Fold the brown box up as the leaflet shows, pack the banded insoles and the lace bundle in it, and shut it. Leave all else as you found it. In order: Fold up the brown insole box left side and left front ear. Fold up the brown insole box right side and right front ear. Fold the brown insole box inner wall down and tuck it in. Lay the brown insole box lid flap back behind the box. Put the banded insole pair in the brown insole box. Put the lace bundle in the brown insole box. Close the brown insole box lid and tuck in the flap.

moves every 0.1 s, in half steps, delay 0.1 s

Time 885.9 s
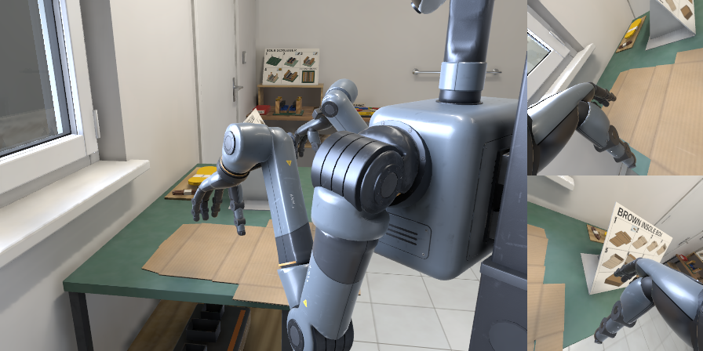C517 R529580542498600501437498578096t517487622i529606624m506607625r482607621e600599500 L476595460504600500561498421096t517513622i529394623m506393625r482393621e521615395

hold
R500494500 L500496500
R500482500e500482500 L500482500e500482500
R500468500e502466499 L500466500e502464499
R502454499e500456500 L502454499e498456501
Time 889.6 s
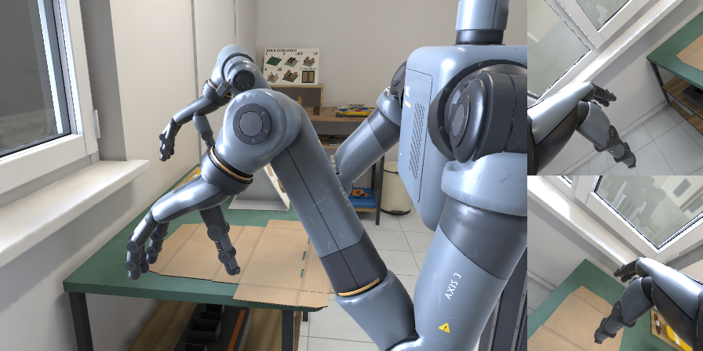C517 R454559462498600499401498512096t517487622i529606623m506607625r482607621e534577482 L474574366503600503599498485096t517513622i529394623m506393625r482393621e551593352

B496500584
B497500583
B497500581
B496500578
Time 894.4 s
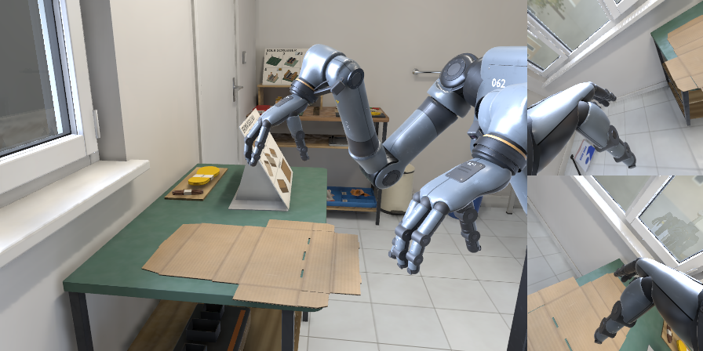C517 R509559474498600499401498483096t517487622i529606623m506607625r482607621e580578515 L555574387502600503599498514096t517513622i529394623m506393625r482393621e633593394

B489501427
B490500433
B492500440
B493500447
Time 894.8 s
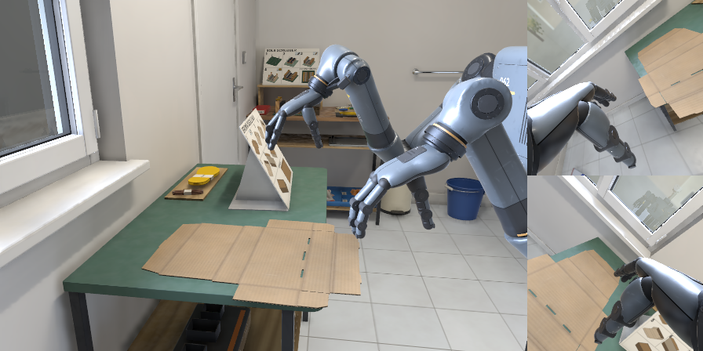C517 R521559505498600499400498504096t517487622i529606623m506607625r482607621e599578530 L547573410503600503600498493096t517513622i529394623m506393625r482393621e625593401

R498500497 B494500454
B495500463
L502500499 B496500473
L500500497 B497500484
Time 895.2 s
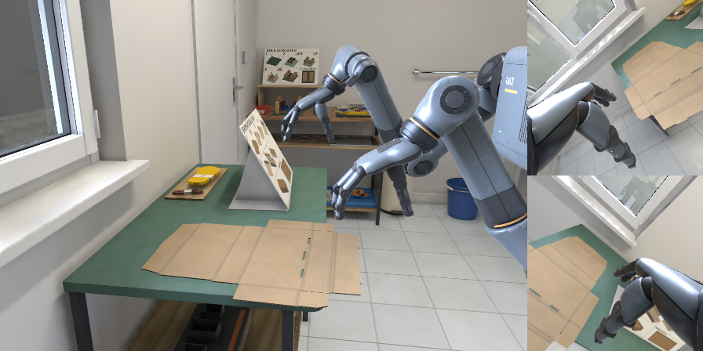C517 R529559520498600499401498516096t517487622i529606623m506607625r482607621e610578536 L545574423503600502598498481096t517513622i529394623m506393625r482393621e621593405

R499500496 L499500496 B499500493
hold
L499502498
hold
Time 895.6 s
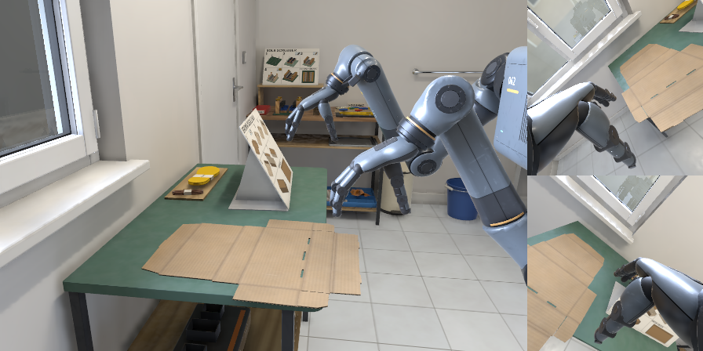C517 R530559521498600500401498517096t517487622i529606623m506607625r482607621e612578536 L545574424503600502598498480096t517513622i529394623m506393625r482393621e621593405

hold
R491520501 L482510506e491498484
R478544504502502499500 L459522512499500498500e480496465
R468568501502502496500 L439534515499502498500e470490445
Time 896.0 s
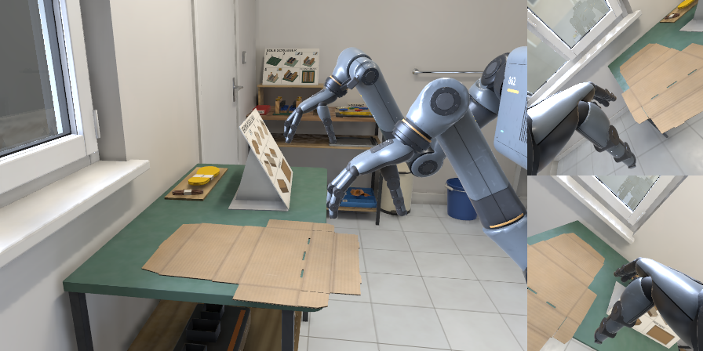C517 R528563522498600500402498518096t517487622i529606623m506607625r482607621e613579537 L541576426504600502598497480096t517513622i529394623m506393625r482393621e619593401

R462584495502502496500 L426544517497502500500e463486435
R459590498503502498500 L422546519e461486459
R458592501503502498500 L422544522499500498500e463486493
R460590502503502498500 L422542525499502498500
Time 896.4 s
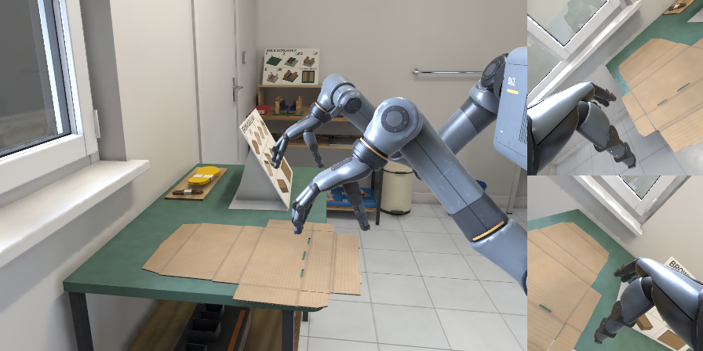C517 R519583521502600502402501519096t517487622i529606623m506607625r482607621e616581536 L524586429506600500598494479096t517513622i529394623m506393625r482393621e610590393

R462588503503502498500 L422542525498502501500
R469590505502502499500 L419542521498502501500
R476590508500502500500 L416540521498502501500
R486576508 L419540521498502501500
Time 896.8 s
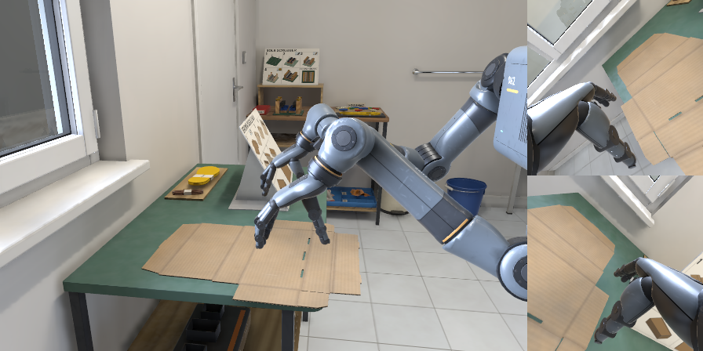C517 R512603523504600504402503520096t517487622i529606623m506607625r482607621e617582534 L506595434507600498597493478096t517513622i529394623m506393625r482393621e600585396

R494558505 L426544524497502500500
R497530500 L444554521
L461562514
R502500499500500500500 L479558505
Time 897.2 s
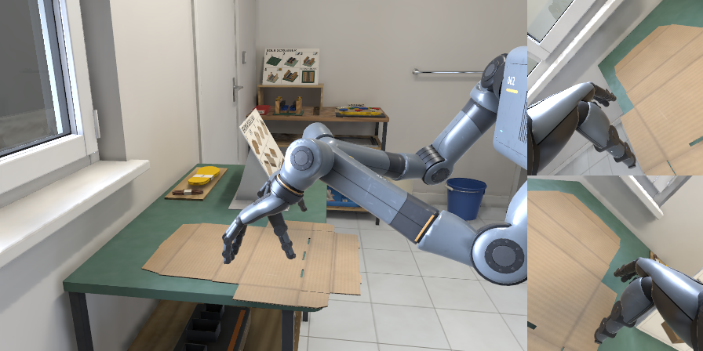C517 R511611523504600504402503521096t517487622i529606623m506607625r482607621e619583534 L493607438508600496597491477096t517513622i529394623m506393625r482393621e593582399

R500498497 L490548500
L497528500
R500500500
R501500502 L501500502
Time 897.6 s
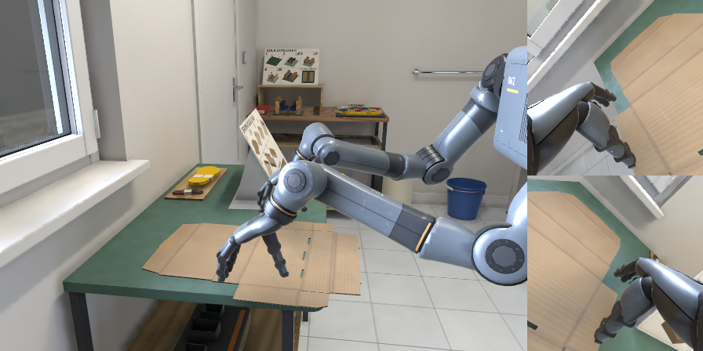C517 R511611523504600504402503521096t517487622i529606623m506607625r482607621e619583533 L492614438507600496597492477096t517513622i529394623m506393625r482393621e594582400

hold
hold
hold
R500526503 L500526500
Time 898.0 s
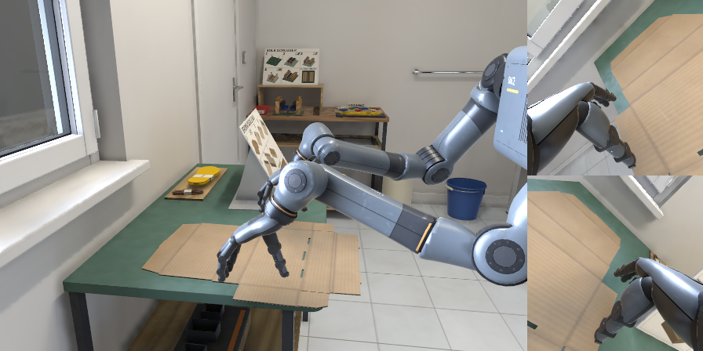C517 R511611523504600504402503521096t517487622i529606623m506607625r482607621e619583533 L492614438507600496597492477096t517513622i529394623m506393625r482393621e594583400

R500550503 L498550501
R503548500 L501548502
R503532498 L506532501
R505516494 L514516502e510506490
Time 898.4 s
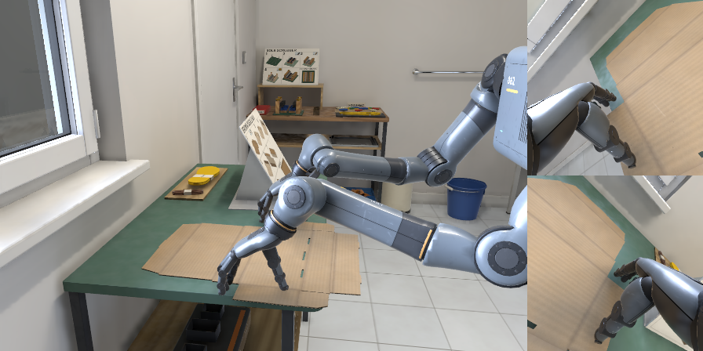C517 R511620523504600503402503521096t517487622i529606623m506607625r482607621e621584533 L492623438507600496597492477096t517513622i529394623m506393625r482393621e596584400

R512506489 L524506505e513508483
R522502486 L538502502e525514484
R534502485500498500500 L553502498499498498500
R553502484500496500500 L570502494499494498500
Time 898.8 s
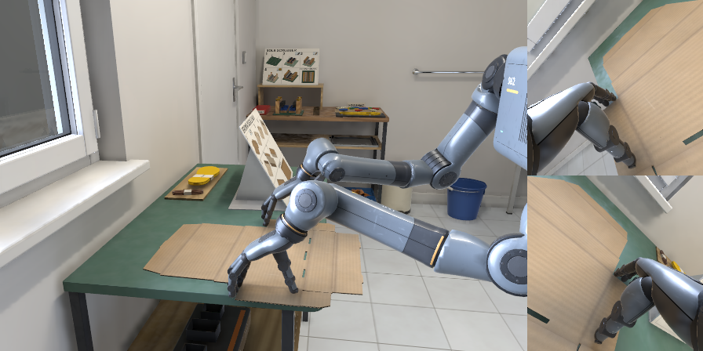C517 R515620521503600504402502520096t517487622i529606623m506608624r482607621e623586532 L498623439506600496597493477096t517513622i529393623m506392624r482393621e600586397

R568502485502494499500 L581502489
R565502485500494497500 L574502486500496497500m500502501
R549500486499496498500m500499500 L557502486500496497500
R527500493 L529502492
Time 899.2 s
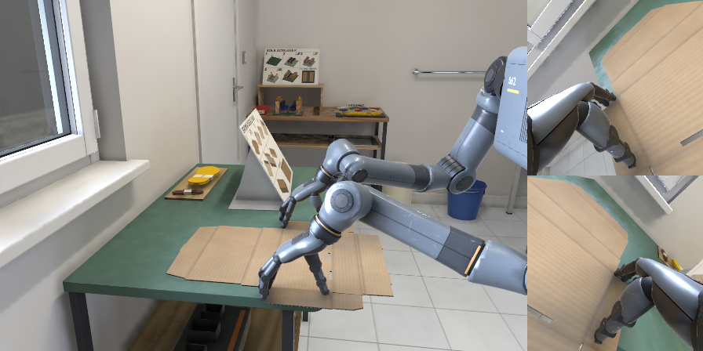C517 R529620517503600504401502516096t517487622i529607623m506608624r482607621e637590533 L515623436506600497598493481096t517513622i529393623m506392625r482393621e616591393

L508502497
R500502500 Lm500502500
hold
R500500500i500499500 L502500499
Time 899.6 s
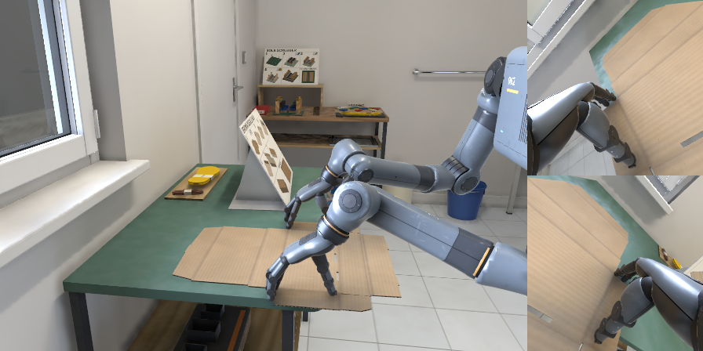C517 R530620517503600504401502516096t517487622i529607623m506607624r482607621e638590533 L516623436507600497598493481096t517513622i529394623m506393625r482393621e617591393

R497492500 L502484499503506500500
R495484496 L503466498506514505500
R489476485500496500500 L508456494511520512500m500499500
R485476469498490501500e477494502 L513458491513524515500
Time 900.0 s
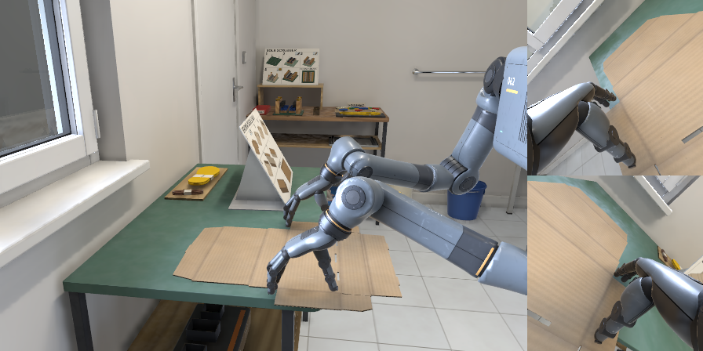C517 R529618516503600504401503515096t517487622i529606623m506607624r482607621e636590532 L517617435502600501596498472096t517513622i529394623m506394625r482393621e619591389

R475484442498480504500 L516470488513526518500
R467492420496474505500 L518480487512524521500
R465496407496472505500 L519486486511524522500
R466498406496470505500 L521488485511524522500
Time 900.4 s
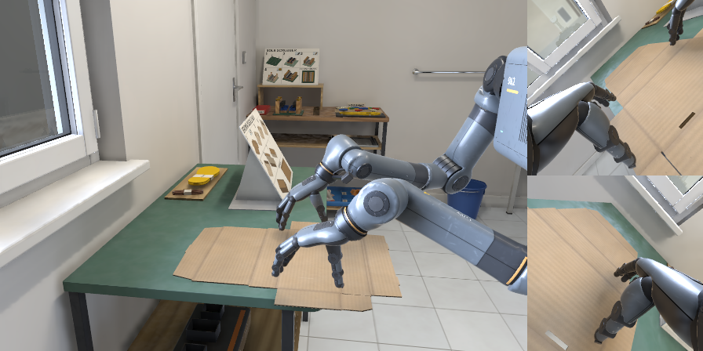C517 R523615499500600502400500497096t517487622i529606623m506607624r482607621e628588530 L520612434488599511588516455096t517513622i529394623m506393625r482393621e628591380

R466500406495470506500 L521488485512524521500
R467502410495472506500e459484491 L521490485514522522500
R474512427496476505500e465482506 L521494485514520522500
R485524452496484505500e479488505 L519496482516520523500
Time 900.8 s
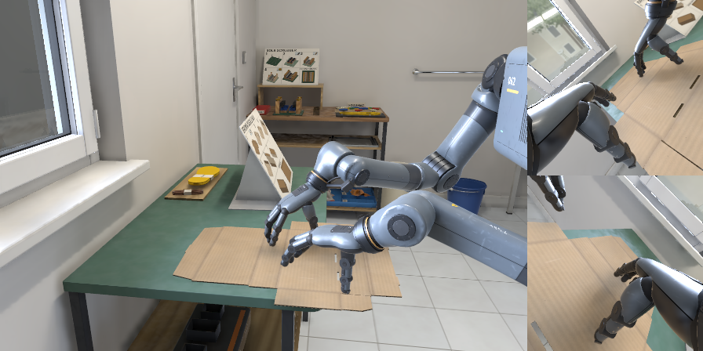C517 R516616480496600499403496476096t517487622i529606623m506607624r482607621e619585527 L524609431474594523574535443096t517513622i529394623m506393625r482393621e638587370

R492530476 L519500482518518521500
R499532491498498501500 L521502478519516523500
R500524497 L519504479522514524500
R501518502 L515508479522512521500e481406395
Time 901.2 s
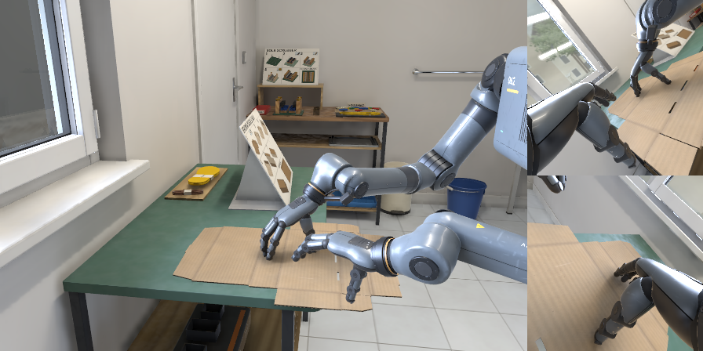C517 R515621476494600498404494473096t516486621i529606623m506607624r482607621e618585527 L529608428462583540559555441096t517513622i529394623m506393625r482393621e644576356

R501520502 L506514481517506517500e435374387
L506512481515506514500e413366407
Rt501502501 L509508481517508513500
Rm500501501 L516508481520512518500
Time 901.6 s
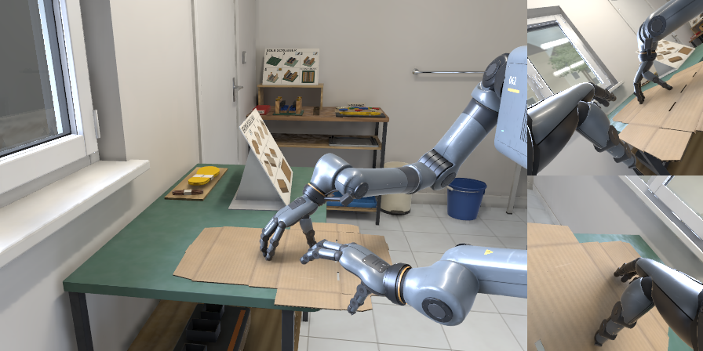C517 R515621476494600498404494473096t516485621i529606623m506606624r482607621e618584527 L531609424455572552548569446096t517513622i529394623m506393625r482393621e630551337

Rt502503501 L514510478522510521500
Rt502504501 L512512479524512522500
L511514485525512521500
L510518493527510520500
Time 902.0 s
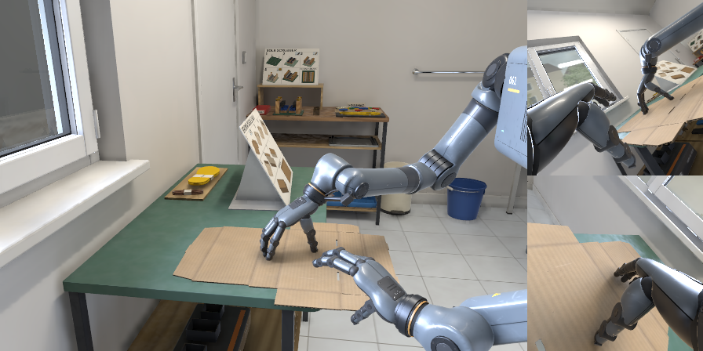C517 R515621476494600498404493473096t516485621i529606623m506607625r482607621e618585527 L534610420449554567531584456096t517513622i529394623m506393625r482393621e623550337

Rt502505502 L506524501527508520500
L500526507527508520500
Rt502505502m500501500 L495524514524506520500
L489518525519506513500
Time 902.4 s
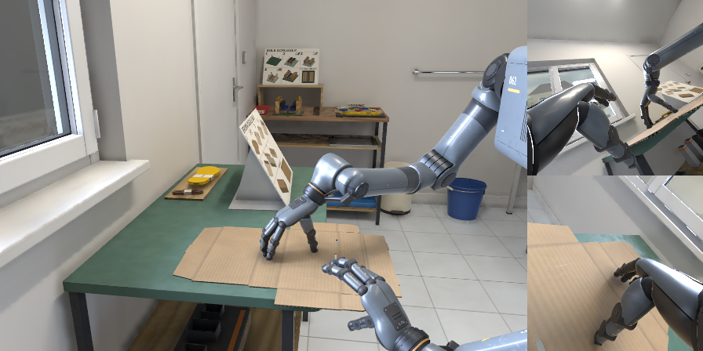C517 R515621476494600498404493473096t516486621i529606623m506607625r482607621e618585527 L535612421447533578516594471096t517513622i529394623m506393625r482393621e621560342

Rt503506502 L483510535514504509500
L483504535510502507500
Rt503506502 L487500529508502504500
L488498518
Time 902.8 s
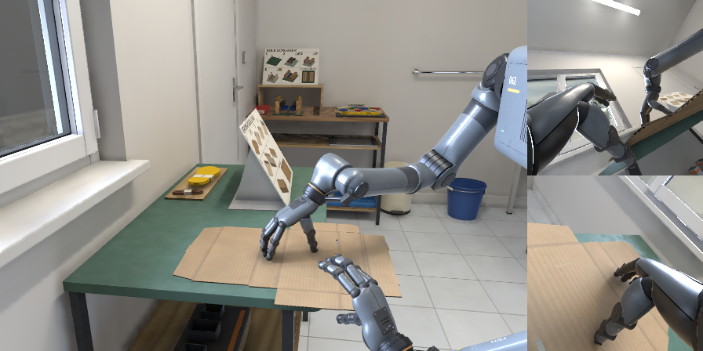C517 R515621476494600498404494473096t517486621i529606623m506607624r482607621e618585527 L533613428447521582508598481096t517513622i529394623m506393625r482393621e616569351

Rt503507502m500501501 L493500507
L497500502500500500500
hold
R501520502t503507502
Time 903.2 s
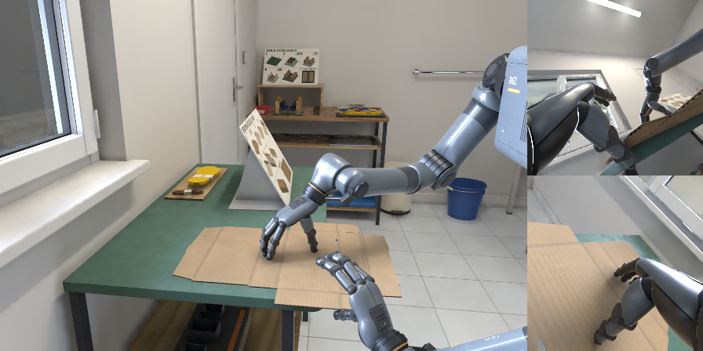C517 R515621476494600498404494473096t517486621i529606623m506607625r482607621e618585527 L532613429447520583508598482096t517513622i529394623m506393625r482393621e615570353

Rt503508502
Rt503509502m500501500 L496502501
L493504500
hold
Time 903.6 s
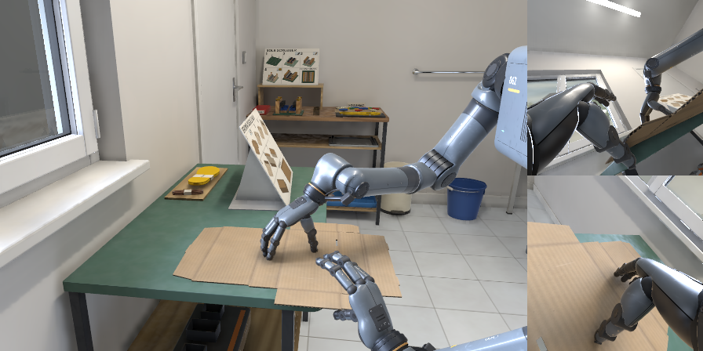C517 R515621477494600498404494473096t517487622i529606623m506608625r482607621e618585527 L532613429447520583508598482096t517514622i529394623m506393625r482393621e615571353

Rt503507501 Lt501499501
Rt503505501
Rt503504500m500499500
Lt501498501
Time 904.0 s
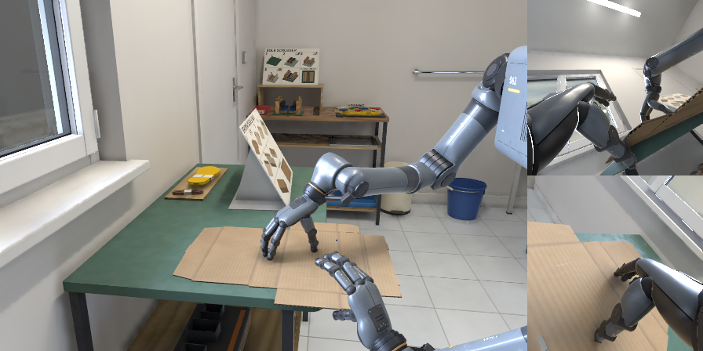C517 R515621477495600498404495472096t517487621i529606623m506609625r482607621e618584527 L532613429447520583508598482096t517513622i529394623m506393625r482393621e615571353

Rt503505501m500498500
hold
Rt502506502
Rm500498501 Lt500499500
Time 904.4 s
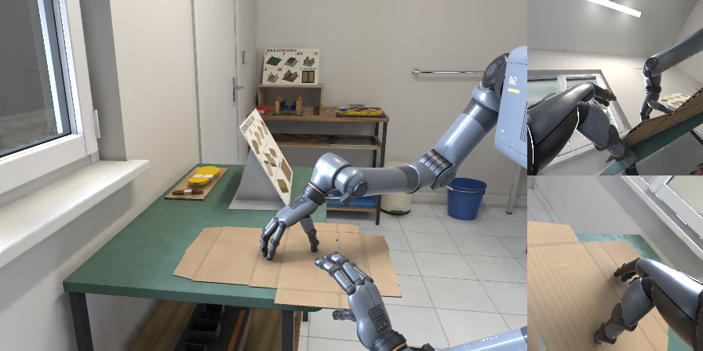C517 R515621477495600498404494472096t517486621i529606623m506608624r482607621e618584527 L532613429447520583508598482096t517513622i529394623m506393625r482393621e615571353

hold
Le521518509
Le540534521
L497502502e543538528
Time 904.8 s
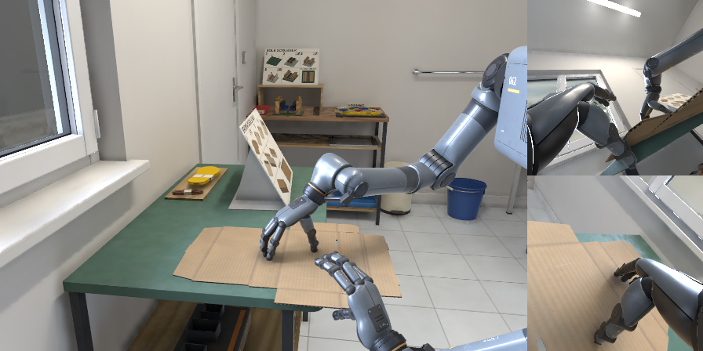C517 R515621476495600498404494473096t517486621i529606623m506608624r482607621e618585527 L532613429447520583508598481096t517513621i529394623m506393625r482393621e619574355

Rt502506501m500498501 Le538536532
Le535534534
Le533534538
Rt502505501 Le531532542
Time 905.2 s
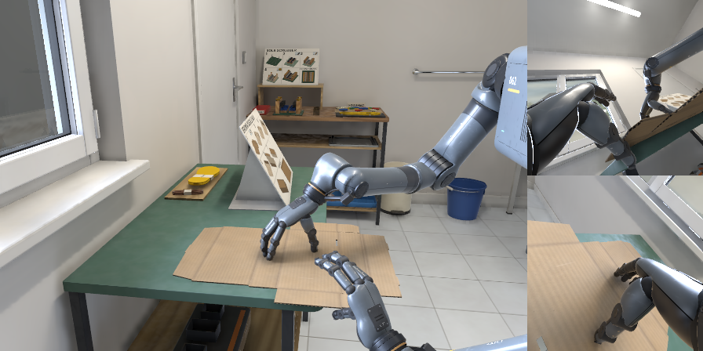C517 R515621477495600498404494472096t517487621i529606623m506608624r482607621e618585527 L532613429447520583508598481096t517513621i529394623m506393625r482393621e627582362

Rm500497501 Le527530544
L495496504t500499500e520522535
Rm500497501 L495488506t500501499e516512518
L491480509498500497500t500502499e512502503
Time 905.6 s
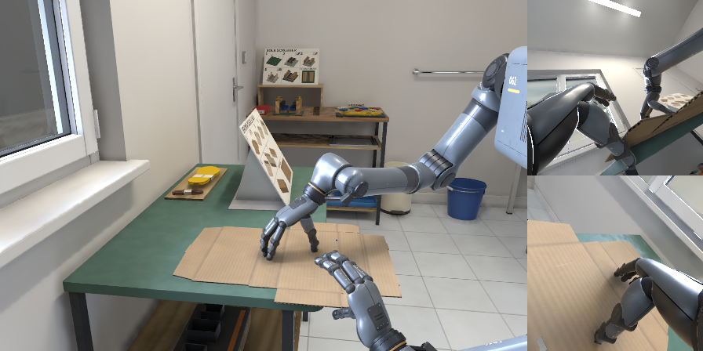C517 R515621477495600498404494473096t517486621i529606623m506608624r482607621e618585527 L531612429447520582508598481096t517514621i529394623m506393625r482393621e631586369

Rm500496501 L491478509495500496500t500502499e511496492
L492476506492500496500t500503499
R501520502 L492474506491500494500
L493472510490500493500t500499500
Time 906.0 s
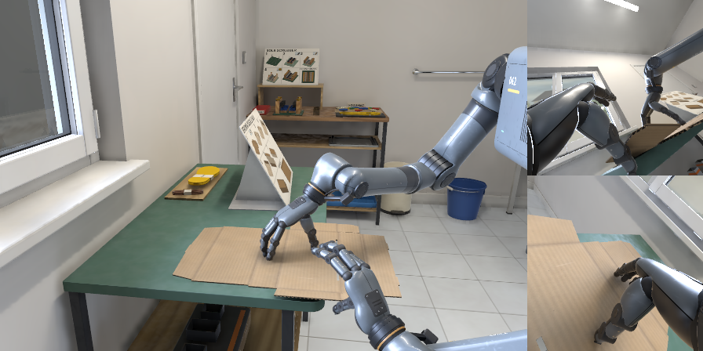C517 R515621477495600498404494473096t517486621i529606623m506608624r482607621e618585527 L530608431448526581511597476096t516521618i529394623m506393625r482393621e634585367

L495472516490500493500
L494472526486500491500t501496502
L493474535479500485500
Rm500495501 L492478540477498482500t501495502
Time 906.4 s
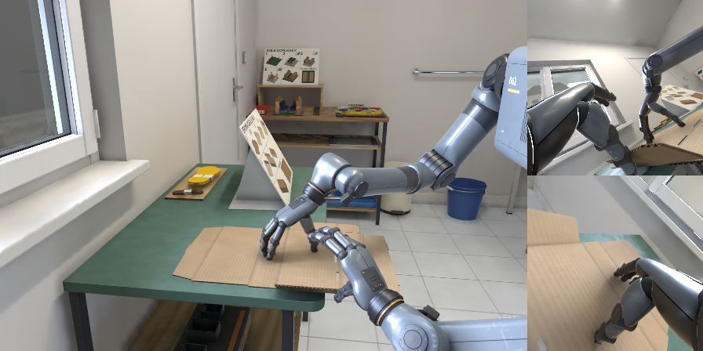C517 R515621477495600498404494473096t517486621i529606623m506608624r482607621e618585527 L530602436451541577519591464096t516522618i529394623m506393625r482393621e636581361

L494486544477498482500t501494501
L496492545478500484500t501495502
L497496547478500484500t502496502
L498502546479500485500
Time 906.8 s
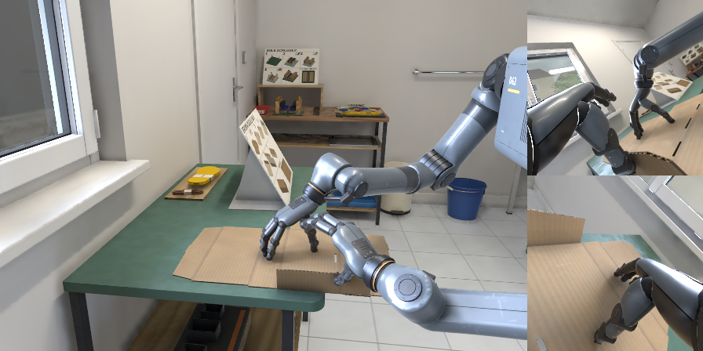C517 R515621477495600498404494473096t517486621i529606623m506608624r482607621e618585527 L529601445457560568530580449096t515519618i529394623m506393625r482393621e632577355

L498508541483500487500t503496502
L496512535485500489500
L497514530486500491500t503496502
Rm500494501 L498514524493500493500t503496502
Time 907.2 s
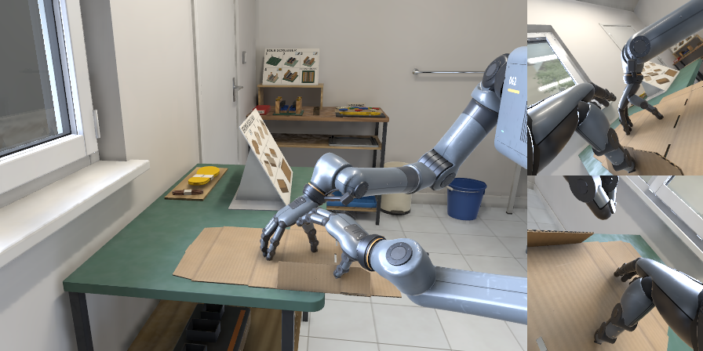C517 R515621477495600498404494473096t517486621i529606623m506608624r482607621e618585527 L529603452462571559536570439096t515517620i529394623m506393625r482393621e625573352

L500514520t504496502
L499512516t504495502
L498508511t504493503
L496506505t505492503
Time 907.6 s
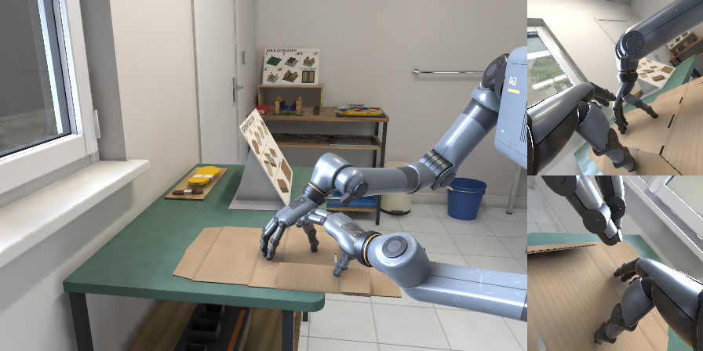C517 R515621477495600498404494472096t517486621i529606623m506607624r482607621e618585527 L529605455463573558537569438096t515516620i529394623m506393625r482393621e623574353

Rm500494502 L494504502t505491503
L494500492t506490503
Rt501505501 L494492477t505490503
L496492464
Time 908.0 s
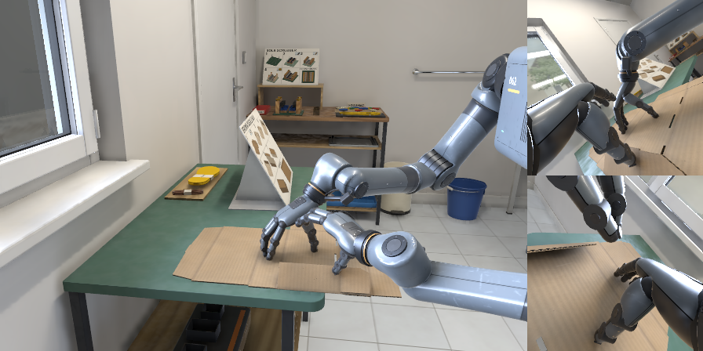C517 R515621477494600498404494472096t517486621i529606623m506607625r482607621e618585527 L529604453464573558537569438096t519509623i529394623m506393625r482393621e623572352

L500500453
L509514451t501499501
R501520502 L524528455t500501500
L538536470t499502500
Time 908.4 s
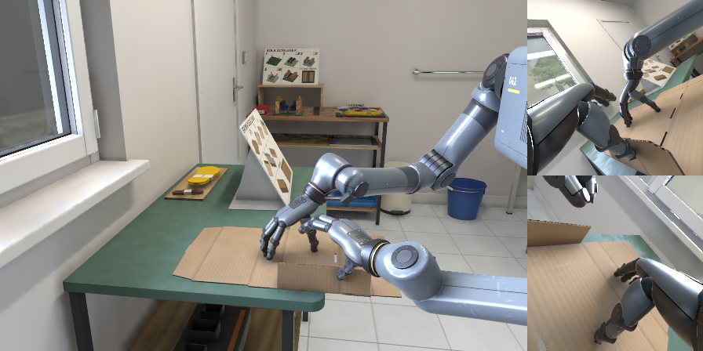C517 R515621476494600498404494473096t517486621i529606623m506607625r482607621e618585527 L532606443463572559537569438096t520506624i529394623m506393625r482393621e630570348

Rm500495501 L547536486t498503499
L540526498t497506498
L526510508
L512498521499498498500
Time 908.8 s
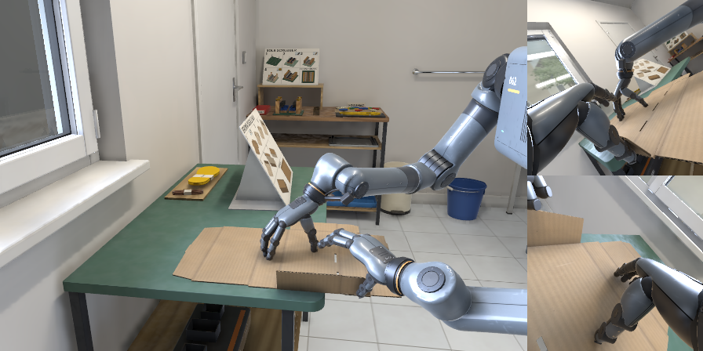C517 R515621476494600498404494473096t517487621i529606623m506607625r482607621e618585527 L541611441463572559537569438096t518510623i529394623m506393625r482393621e638571349

L506494533499494498500
Rm500495500 L499494540500488500500t500501500
L491494541500484500500
L481494538500482500500
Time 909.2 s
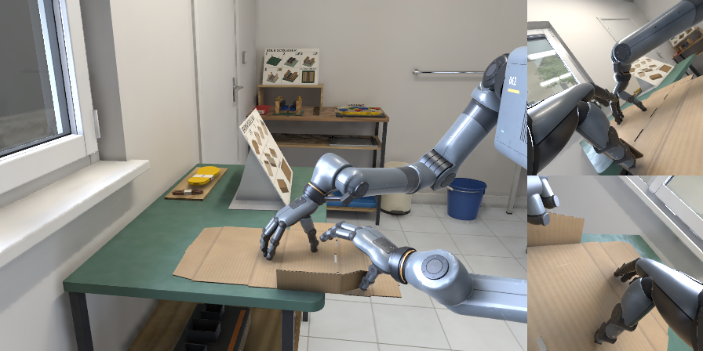C517 R515621476495600498404494473096t517487621i529606623m506607624r482607621e618585527 L541609449459572555542569441096t516515621i529394623m506393625r482393621e642576354

L471494531500480500500
Rt502505501 L465496523500476500500t501498501
L459498515500474500500
L454500508500472500500t501497501
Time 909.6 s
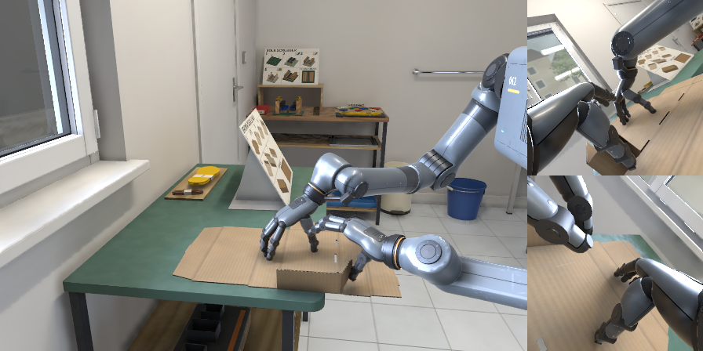C517 R515621476495600498404494473096t517487621i529606623m506606624r482607621e618585527 L533608454450572547552569450096t517514621i529394623m506393625r482393621e644585367

Rm500496501 L452502502500470500500
L453504492500468500500
Rm500496502 L455504486500468500500t500498501
L462506481500470500500
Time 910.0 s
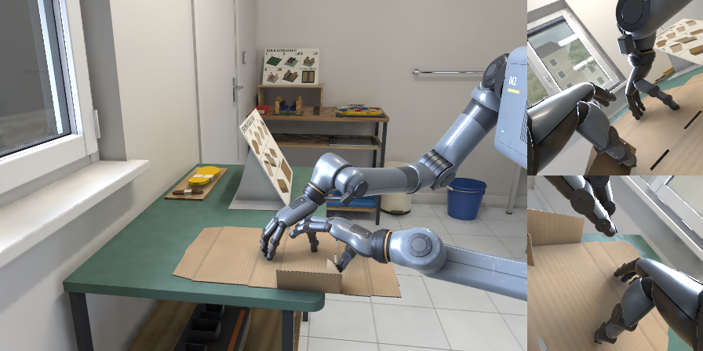C517 R515621476495600498404494472096t517487621i529606623m506607624r482607621e618585527 L523608452440572534562569463096t518513622i529394623m506393625r482393621e648592386

L466504480500474500500
L474504484500480500500t499498500
L482506486498486501500t499499500
Rm500497501 L491504491498492501500
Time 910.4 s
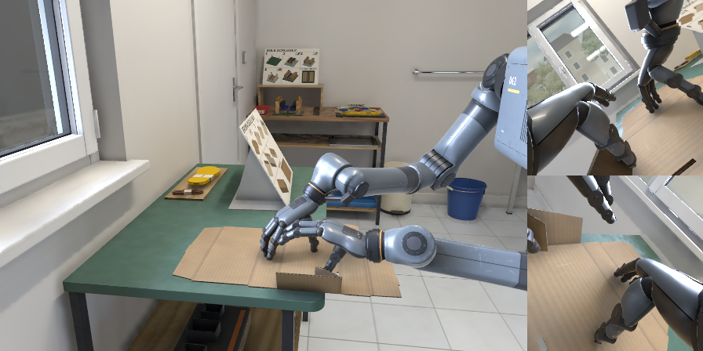C517 R515621476494600498404494472096t517487621i529606623m506606625r482607621e618585527 L517608447435572525567569473096t518512622i529394623m506393625r482393621e651593402

L498502497500496500500t498500500
L509498509500504500500
L524494522500516500500
L538492525500524500500
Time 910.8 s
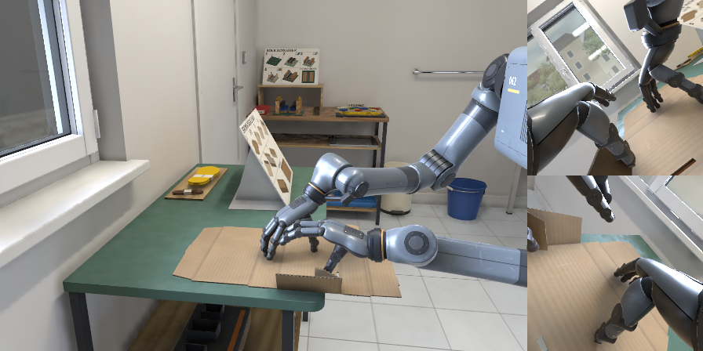C517 R515621476494600498404494472096t517487621i529606623m506606625r482607621e618585527 L519608448436572525567569472096t517511622i529394623m506393625r482393621e652593403

L549496516499526498500t500501500
Rm500498500 L554500506500524497500
L553502494502522499500
L537500490500516500500t501501500
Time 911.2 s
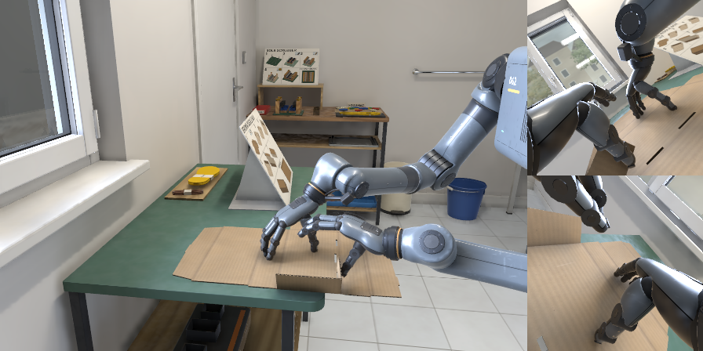C517 R515621476494600498404494472096t517487621i529606623m506606625r482607621e618585527 L531607452442573536561569461096t516512622i529394623m506393625r482393621e654590385

hold
L498502501502502499500
Rt502505501m500498501 L496504501
hold
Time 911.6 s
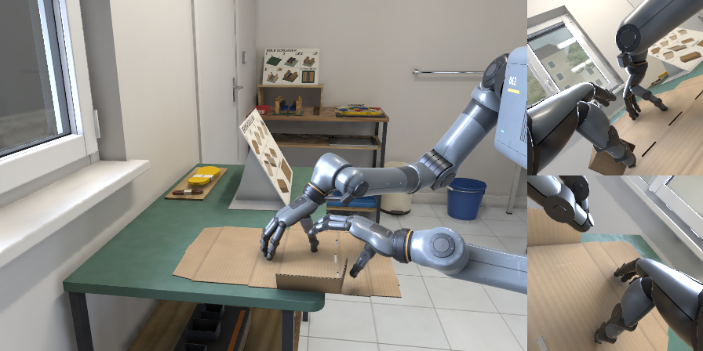C517 R515621476495600498404494472096t517487621i529606623m506607624r482607621e618585527 L535606451443572540559569458096t517513622i529394623m506393625r482393621e655587377

hold
hold
hold
hold
